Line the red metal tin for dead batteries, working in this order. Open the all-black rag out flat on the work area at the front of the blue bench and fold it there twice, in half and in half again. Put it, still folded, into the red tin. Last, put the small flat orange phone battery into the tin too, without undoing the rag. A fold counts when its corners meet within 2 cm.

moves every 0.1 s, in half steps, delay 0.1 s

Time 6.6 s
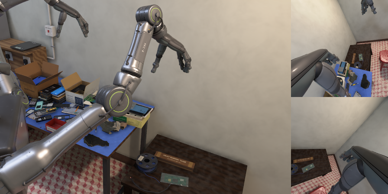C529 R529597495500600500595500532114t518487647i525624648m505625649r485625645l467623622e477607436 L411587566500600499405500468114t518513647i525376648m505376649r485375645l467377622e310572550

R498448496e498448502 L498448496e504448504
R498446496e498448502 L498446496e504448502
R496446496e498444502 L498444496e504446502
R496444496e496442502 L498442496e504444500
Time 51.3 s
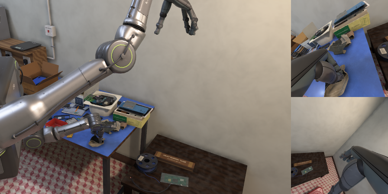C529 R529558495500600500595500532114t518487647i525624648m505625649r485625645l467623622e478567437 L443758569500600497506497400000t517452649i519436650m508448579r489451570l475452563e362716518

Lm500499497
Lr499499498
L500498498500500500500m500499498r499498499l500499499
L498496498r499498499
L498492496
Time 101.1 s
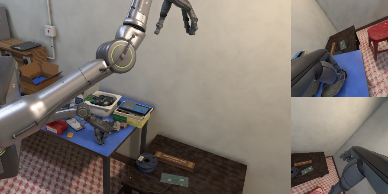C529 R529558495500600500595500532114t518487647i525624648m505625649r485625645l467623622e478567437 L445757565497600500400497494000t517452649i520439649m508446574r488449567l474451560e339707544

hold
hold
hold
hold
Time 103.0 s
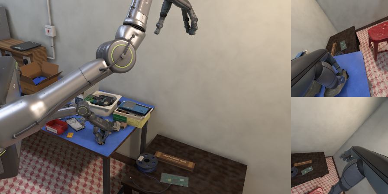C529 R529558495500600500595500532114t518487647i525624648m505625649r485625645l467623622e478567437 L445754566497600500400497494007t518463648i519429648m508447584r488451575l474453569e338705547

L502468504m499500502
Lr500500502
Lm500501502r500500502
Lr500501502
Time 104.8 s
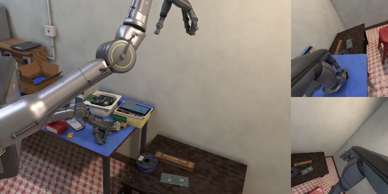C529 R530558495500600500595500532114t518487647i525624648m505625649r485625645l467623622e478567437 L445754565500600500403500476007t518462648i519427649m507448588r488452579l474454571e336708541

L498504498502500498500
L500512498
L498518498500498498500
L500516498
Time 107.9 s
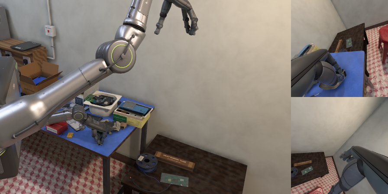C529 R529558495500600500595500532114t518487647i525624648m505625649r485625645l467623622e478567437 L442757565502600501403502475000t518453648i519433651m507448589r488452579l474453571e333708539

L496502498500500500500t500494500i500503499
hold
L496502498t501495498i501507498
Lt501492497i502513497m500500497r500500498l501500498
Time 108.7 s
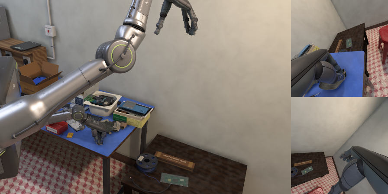C529 R529558495500600500595500532114t518487647i525624648m505625649r485625645l467623622e478567437 L442757565502600501403502475000t518453649i520436650m507448585r488452575l475453568e333708539

Lm500500496r500500497
L496504498m500500496r500499497l500500497
L496508498m500500496r500499497l500500497
L496512498r500499497
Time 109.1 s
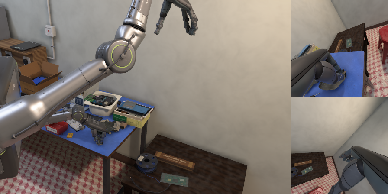C529 R529558495500600500595500532114t518487647i525624648m505625649r485625645l467623622e478567437 L442757565502600501403502475000t518453649i520436650m507448579r489452571l475452564e333708539

L496512498m500500497r500499497l500499498
L496514498m500499497l500499498
Lr499499498
Lr499499498l500499499
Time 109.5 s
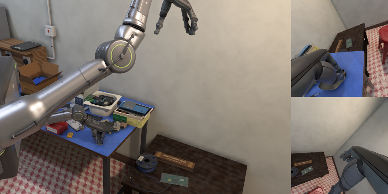C529 R529558495500600500595500532114t518487647i525624648m505625649r485625645l467623622e478567437 L442757565502600501403502476000t517453649i519436650m507447575r488451568l474451561e333708539

Lr499498499
Lm500499500r500498499
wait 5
L494514498502504490500t501488496
L494514498505508478500t501491497i501509497m500501504r500501502l501502502
L492514498507506468500t501498499i500501499m500503509r500504506l501502504
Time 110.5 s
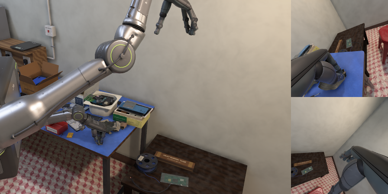C529 R529558495500600500595500532114t518487647i525624648m505625649r485625645l467623622e478567437 L442757565503600501403503476000t517453649i519436650m507446575r488449567l474450560e333708539

L492512498507502466500t501504499i499492500m500501508r500501508l501503509
L492512500507500466500t500507499i499492499m500501509r500501506
L496510500507500468500t501509500i499493499m500500506r500500503l500501505
L498508500507500470500t501510501r500500502l500500502
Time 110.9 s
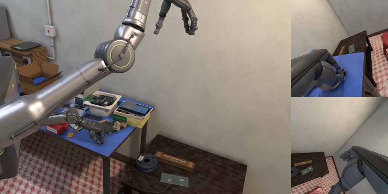C529 R529558495500600500595500532114t518487647i525624648m505625649r485625645l467623622e478567437 L442757564521598505405522479000t517453647i519431650m508448584r488451574l475453568e324708535

L500508498505500476500t501510501i500499500r500500502
L500508498502500484500t501510502i500501500r500500502l500500501
Lt501503501i501503499r500501502
Lt501497500i501506498m500500497r500500499l501500498
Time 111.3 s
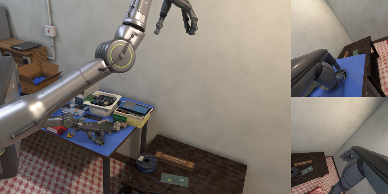C529 R529558495500600500595500532114t518487647i525624648m505625649r485625645l467623622e478567437 L443757565535593507409536481002t517458646i519428649m508448589r488451577l474454570e320708532

Lt501495500i501506498m500500496r500500496l501499497
hold
Lm500500496r500500497l501499497
Lm500500496r500500497l501499497
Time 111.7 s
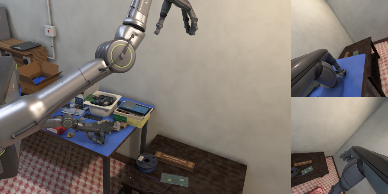C529 R530558495500600500595500532114t518487647i525624648m505625649r485625645l467623622e478567437 L443758565536593507409537481000t518451645i519432648m508448585r488452574l475453568e319708532

Li500503499m500500496r500500497
Ll500500498
L500500500502498496500t500503501i500502500
L500494500502498492500t500508502i500497501m500500502r500500502l501500502
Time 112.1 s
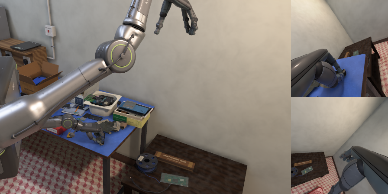C529 R529558495500600500595500532114t518487647i525624648m505625649r485625645l467623622e478567437 L443758565536593507409537481000t518451645i519432648m508448581r489452571l475452565e319708531

L502490500502500492500t500513502i499492501m500502505r499500505l501502504
L504490500502500494500t500514502i499490501m500502505
L506492500502500500500t500513502m500501504r500500502l500501503
L508496500500500504500t499511502r500500503l500500502
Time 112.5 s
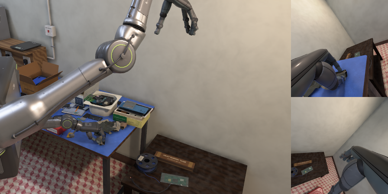C529 R529558495500600500595500532114t518487647i525624648m505625649r485625645l467623622e478567437 L444756565540591509411541481008t518462647i518423649m508450586r488452575l475454569e319708531

L510496500498500508500t499509502m500499502
L508498500498500510500t499508501l500500502
L506500500500500510500t500507501m499499501r500500501
Lr500500501
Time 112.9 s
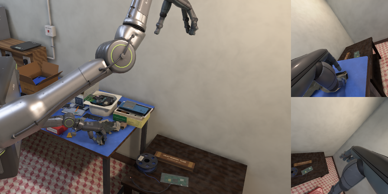C529 R530558495500600500595500532114t518487647i525624648m505625649r485625645l467623622e478567437 L445756565535593508409536480014t518467648i518422649m508449588r488452578l475454571e322708533

hold
Lt500504501
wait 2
L502500498496506512500
L508498498493510524500t499503501
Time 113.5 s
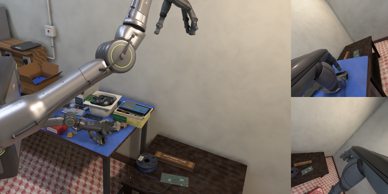C529 R529558495500600500595500532114t518487647i525624648m505625649r485625645l467623622e478567437 L445756565534594508408535480015t518468648i518422649m507449588r488452579l475454571e322708533

L510496500493514530500
L510494500495514532500t500502501
L510494498497516528500
L512494496497518526500t500499500
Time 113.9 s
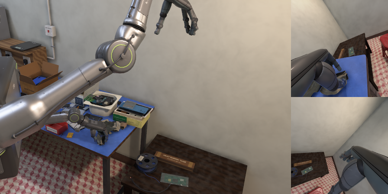C529 R530558495500600500595500532114t518487647i525624648m505625649r485625645l467623622e478567437 L446756565519598503403520486017t517470649i518422649m507449588r488452579l475454571e328707539

L510496496497520524500t500497499
L510496498497520524500t500497499
L512498498499520524500t500497499
L512498498501520524500
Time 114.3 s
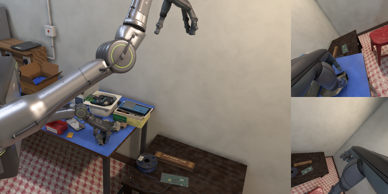C529 R529558495500600500595500532114t518487647i525624648m505625649r485625645l467623622e478567437 L447756565505600500400505497015t518468648i518422649m507449588r488452579l475454571e337706545

L510506496501514520500
L506510496500508518500
L502510496
hold
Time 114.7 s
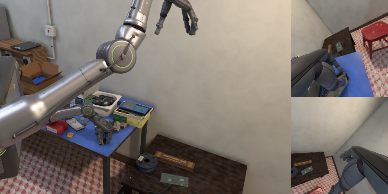C529 R530558495500600500595500532114t518487647i525624648m505625649r485625645l467623622e478567437 L449757565491600500401491506013t518466648i518422649m507449588r488452579l475454571e347706547

Li499500500
hold
hold
hold
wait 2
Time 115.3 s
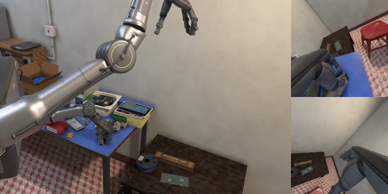C529 R529558495500600500595500532114t518487647i525624648m505625649r485625645l467623622e478567437 L449757565490599500401490506012t518466648i518423649m507449588r488452579l475454571e348706547

hold
Li499499501
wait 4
L496504498502498496500i499498500
L492504498502496492500t500499500i500502500
L490504498t500495500i501505500
L490504500
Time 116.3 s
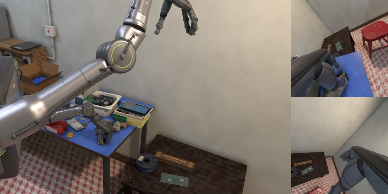C529 R530558495500600500595500532114t518487647i525624648m505625649r485625645l467623622e478567437 L449757565493600501400493505011t518465648i518424650m507449588r488452579l475454571e345706546

L490504500t500495500i501507500
L488504500500500502500t500496500i500507500
L488504500500500504500t500496500i500507499
L488504500500500506500t500496500i501508499
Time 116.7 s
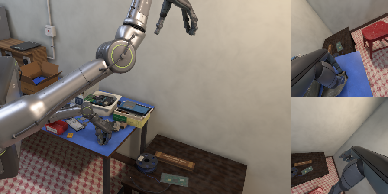C529 R530558495500600500595500532114t518487647i525624648m505625649r485625645l467623622e478567437 L448757565493600500400493505002t518459648i519431650m507449588r488452579l475454571e344706546

L488504498502500508500t500496500i501508499
L490502498t500496500
Lt500495500i501506499
L494502500500498504500t500495500i501506499
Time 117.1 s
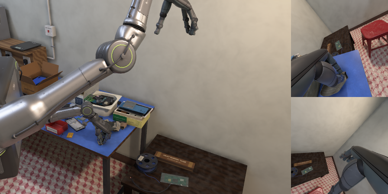C529 R529558495500600500595500532114t518487647i525624648m505625649r485625645l467623622e478567437 L447757565490600501401490505000t518456648i519436650m507449588r488452579l475454571e345706546

Lt500494500
Lt500493499i501506498
Lt500495499i500504499
Lt501484495i502516495m501500498r500500498l500499498
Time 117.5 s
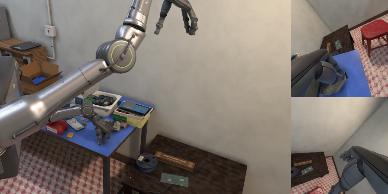C529 R529558495500600500595500532114t518487647i525624648m505625649r485625645l467623622e478567437 L446757565489599501401489505000t518454649i519436650m507449588r488452579l475454571e345706547

Lt503474489i505526489m501500496r500500496l501500497
Lt504467485i507534484l501500497
Lm500500496r500500496l501499497
L496502498m500500496r500500497l501499497
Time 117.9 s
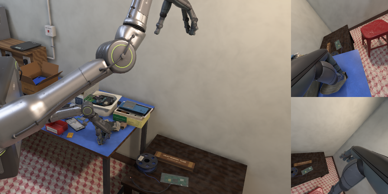C529 R529558495500600500595500532114t518487647i525624648m505625649r485625645l467623622e478567437 L446758565489599501401489505000t518454649i519437650m508448584r488452575l475454568e345706547

Lm500500496r500500497l501499497
Lm500500496r500499497l500500497
Lm500500496r500499497l500500497
Lr500499497
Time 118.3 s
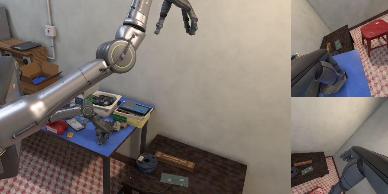C529 R529558495500600500595500532114t518487647i525624648m505625649r485625645l467623622e478567437 L446758565489599501401489505000t518454649i519437650m508448578r488451571l475453564e345706546

Lm500499497r500499497l500499498
Ll500499498
Lm500499498r499499498
Lm500499499r499499498l500499499
Lr499498499
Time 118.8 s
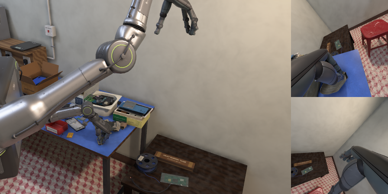C529 R530558495500600500595500532114t518487647i525624648m505625649r485625645l467623622e478567437 L446758565489599501401489505000t518454649i519437650m508447575r488450567l474451561e345706546

Ll500499499
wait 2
L498502496502496512500
L498502494501494526500t503473489i505526489m500500501r500500501l501501501
L500500494501494536500t502491495i502508496m500501506r500502505l501501504
